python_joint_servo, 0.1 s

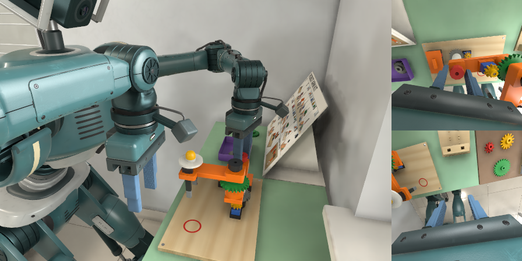R joints 125 54 -101 133 -63 89 -103, 299 -181 959, 0 -1 -100, 0 -100 1, 52. L joints 96 34 -89 104 96 -93 51, 437 108 890, 0 0 -100, -33 -94 0, 39. Torso joints 278. Base. Camera 483 -530 1253, -23 88 -42, 97 25 0
right.servo_j([2.182, 0.942, -1.770, 2.327, -1.105, 1.559, -1.795])
right.gripper.move(0.052)
left.servo_j([1.672, 0.587, -1.553, 1.814, 1.671, -1.620, 0.895])
left.gripper.move(0.039)
torso.move(0.278)
base.move(0.000, 0.000, 0.000)

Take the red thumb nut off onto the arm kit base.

right.servo_j([2.185, 0.941, -1.767, 2.323, -1.100, 1.562, -1.796])
left.servo_j([1.679, 0.581, -1.555, 1.809, 1.675, -1.628, 0.425])
torso.move(0.276)
